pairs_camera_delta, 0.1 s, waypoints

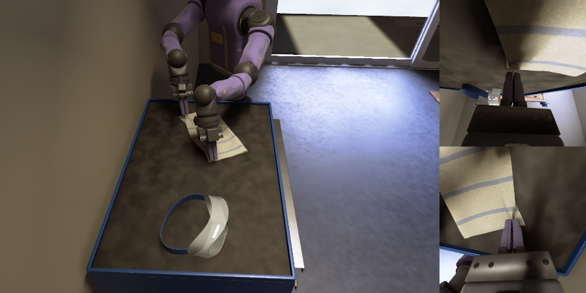R -123 -124 1118, 10 93 36, -95 20 -23, 2. L -20 28 952, 13 96 26, 96 -18 22, 1. Camera 1640, 1 -75 -67

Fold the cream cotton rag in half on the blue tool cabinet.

R: position x=+0 y=-11 z=-9 rotation rx=+0.0 ry=+0.0 rz=+0.0 grip=-1 | L: position x=+1 y=-11 z=-8 rotation rx=+0.1 ry=-0.1 rz=+0.0 grip=-1
